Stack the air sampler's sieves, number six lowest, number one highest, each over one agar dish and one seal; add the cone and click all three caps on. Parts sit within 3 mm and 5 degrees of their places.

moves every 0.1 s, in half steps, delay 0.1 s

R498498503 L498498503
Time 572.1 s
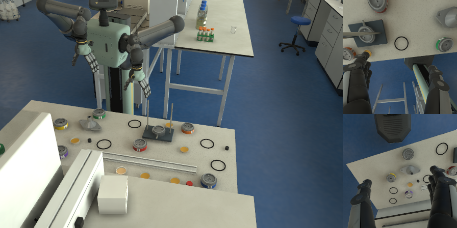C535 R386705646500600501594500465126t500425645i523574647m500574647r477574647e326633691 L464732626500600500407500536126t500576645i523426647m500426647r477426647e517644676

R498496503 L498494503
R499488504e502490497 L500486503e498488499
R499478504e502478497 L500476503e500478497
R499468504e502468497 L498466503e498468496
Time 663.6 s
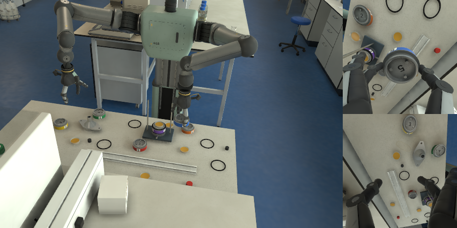C535 R385715577501600502535498594080t500450645i523603629m500548646r477603629e368623645 L523724567500600499531500405075t500550645i523420645m500457647r477421645e591623569

L447456578500490500500e445470492
L443466582500490500500e435480489
L440474585502490501500e421468496
L439488587502490501500e410464501
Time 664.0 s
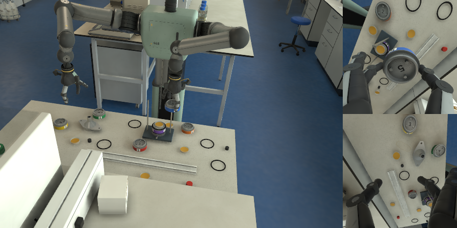C535 R385715577501600502535498594080t500450645i523603629m500548646r477603629e368623645 L513717582500600499537499407075t500550645i523420645m500457647r477421645e576616568

L443500585500492500500e406484500
L452520574502494501500e414512496
L464544556502496501500
L482568529
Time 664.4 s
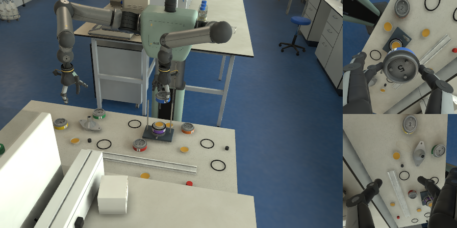C535 R384715577501600502535498594080t500450645i523603629m500548646r477603629e368623645 L500722600500600500543500410075t500550645i523420645m500457647r477421645e557617567

L496588512
L503598502
L506602502500500500500
L506594502
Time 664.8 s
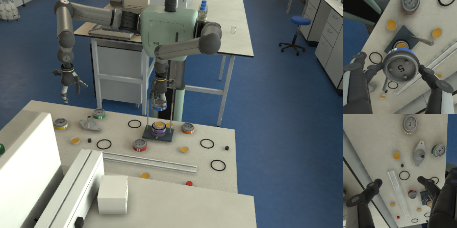C535 R385715577501600502535498594080t500450645i523603629m500548646r477603629e368623645 L499740601500600500543500410075t500550645i523420645m500457647r477421645e551633564

L503584502
L503564502
L503542502
L504520501
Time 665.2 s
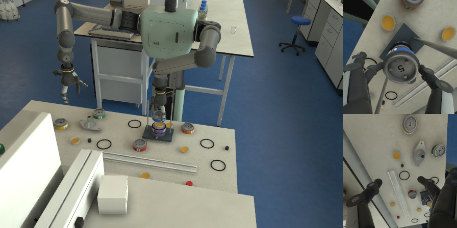C535 R385715577501600502535498594080t500450645i523603629m500548646r477603629e368623645 L499757601500600500543500410075t500550645i523420645m500457647r477421645e549645564

hold
hold
hold
L503516500
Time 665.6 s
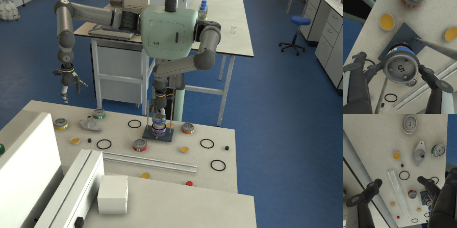C535 R385715577501600502535498594080t500450645i523603629m500548646r477603629e368623645 L499758601500600500543500410075t500550645i523420645m500457647r477421645e549646564

L506536499
L506538502
L503530500
L502522501
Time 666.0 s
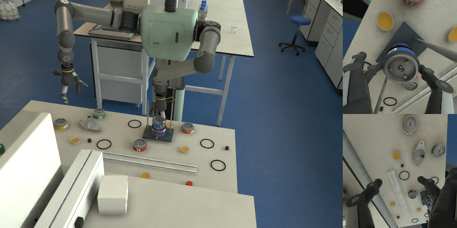C535 R385715577501600502535498594080t500450645i523603629m500548646r477603629e368623645 L499765601500600500543500410075t500550645i523420645m500457647r477421645e549652564

L503514502
L503506502
hold
hold
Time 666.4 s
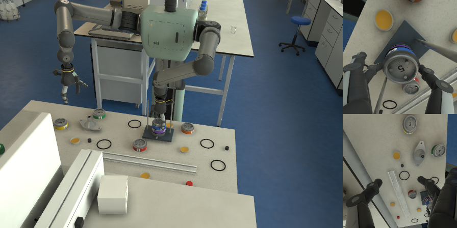C535 R385715577501600502535498594080t500450645i523603629m500548646r477603629e368623645 L499768601500600500543501410075t500550645i523420645m500457647r477421645e549653564

Lt500483499m500525496
Lt500494500m500509500
Lt500501500m500500501
Lm500499500
Lt500501500
L502496501m500500499
L502476501t500503501m500498500
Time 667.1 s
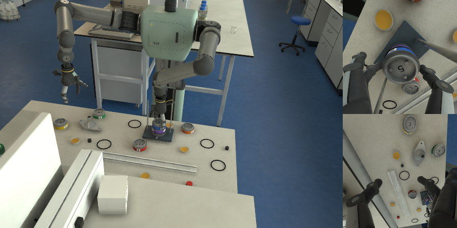C535 R385715577501600502535498594080t500450645i523603629m500548646r477603629e368623645 L500768601500600500543500410080t500552645i523420645m500454647r477421645e549653564

L502452501502500501500t500504501i500499499m500497500r500498499
L502428504m500496500
L500410503t500504500i500488493m500494500r500488493
L502400501t500504499i500484491m500493500r500484490e510424500
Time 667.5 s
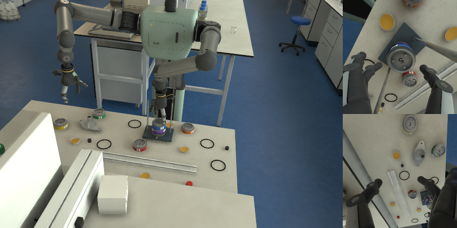C535 R385715577501600502535498594080t500450645i523603629m500548646r477603629e368623645 L499750601499600501543501410090t500557646i523414641m500449647r477414642e551643563

L502392501i500484490r500484489e516414502
L500392503i500489492r500488491e518418506
L503394502t500501500i500494495r500492494e527424508
L511398496t500499500r500495496e537426511
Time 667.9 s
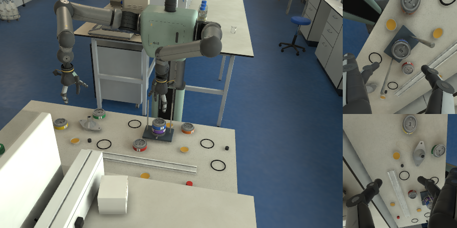C535 R385715577501600502535498594080t500450645i523603629m500548646r477603629e368623645 L500730601499600501543501410096t500560645i523401633m500446647r477400631e555625565

L523406487t500497500i500496497e554432512
L542424472e577448512
L562444457r500498498e597466513
L578472447e607486513
